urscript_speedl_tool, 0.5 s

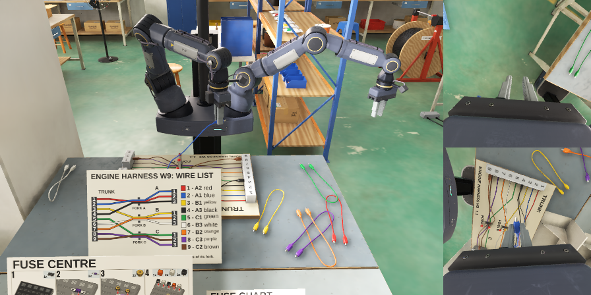R -11 555 1095, 0 100 0, 37 0 -93, 12. L 677 645 1332, 0 100 0, -92 0 -39, 23. Base. Camera 878, 0 52 85, 100 0 0

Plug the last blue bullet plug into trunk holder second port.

speedl(in_tool([0.148, -0.001, 0.187, 0.00, -0.01, -0.02]), a=5) # right
rq_move(254) # right
speedl(in_tool([0.000, 0.000, 0.000, 0.00, 0.00, 0.00]), a=5) # left
rq_move(201) # left
set_base([0.000, 0.000, 0.000])
